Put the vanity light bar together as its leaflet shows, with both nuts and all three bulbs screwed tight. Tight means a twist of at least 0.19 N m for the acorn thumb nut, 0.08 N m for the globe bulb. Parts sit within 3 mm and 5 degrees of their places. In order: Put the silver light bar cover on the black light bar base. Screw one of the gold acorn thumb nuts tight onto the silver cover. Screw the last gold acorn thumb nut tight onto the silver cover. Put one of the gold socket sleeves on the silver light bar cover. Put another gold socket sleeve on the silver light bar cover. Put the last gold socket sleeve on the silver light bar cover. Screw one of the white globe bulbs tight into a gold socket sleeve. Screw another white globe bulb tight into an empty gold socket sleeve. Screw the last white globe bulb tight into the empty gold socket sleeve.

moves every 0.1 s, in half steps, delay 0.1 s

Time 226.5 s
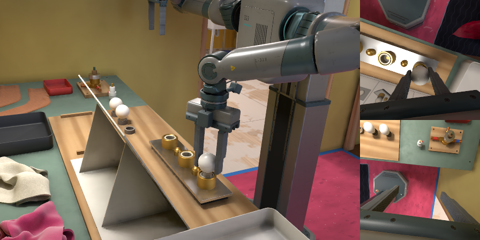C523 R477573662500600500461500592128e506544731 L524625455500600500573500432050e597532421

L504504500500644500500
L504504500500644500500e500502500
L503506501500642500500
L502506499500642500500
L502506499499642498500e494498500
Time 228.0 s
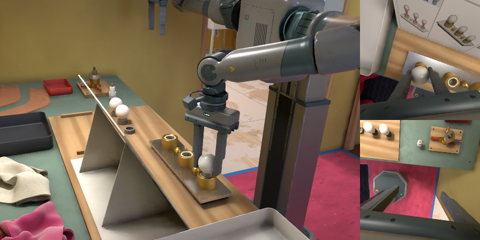C523 R477573662500600500461500592128e507543731 L523625454500600500426500568050e597532421

L501502504499642498500
L501502504500636500500
L503502503500596500500
L503502503500552500500
hold
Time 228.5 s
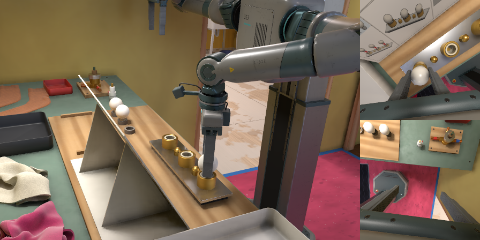C523 R477573662500600500461500592128e507543731 L523625455500600500508500600050e597534421

hold
hold
hold
L503502501500500500511
hold
hold
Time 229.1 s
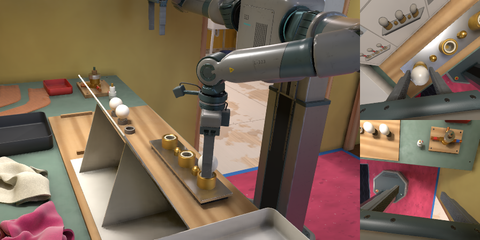C523 R477573662500600500461500592128e507543731 L523626455500600500512500599061e597534421

hold
L502498499500492500500
L504498499500476500500
L504498499500446500500
L504498500500408500500
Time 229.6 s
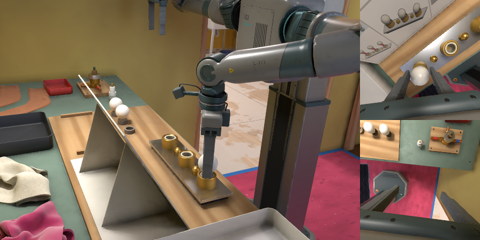C523 R477573662500600500461500592128e507543731 L523626455500600500504500600061e597534421

L504498500500380500500e500500500
L504498500500366500500
L504498499500360500500
L503498501500360500500e498496501
Re497502497 L503500501500358500500
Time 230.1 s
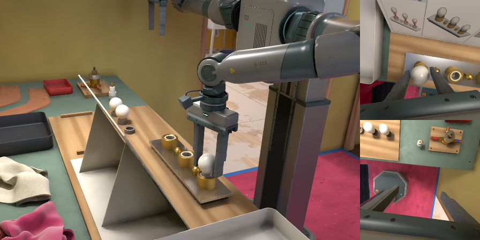C523 R477573662500600500461500592128e507543731 L523626454500600500424500565061e598535421

L501498502500360500500
L503498501500360500500
L502498499500360500500
L502498499500358500500
L500498500500358500500e496502500
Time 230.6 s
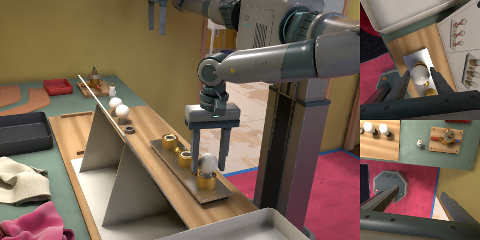C523 R477573662500600500461500592128e507543731 L524626455500600500405500468061e598535421

L501498502500360500500
L502498499500360500500e496494501
L502500499500360500500
L502498499500360500500
L502498499500360500500e496498500
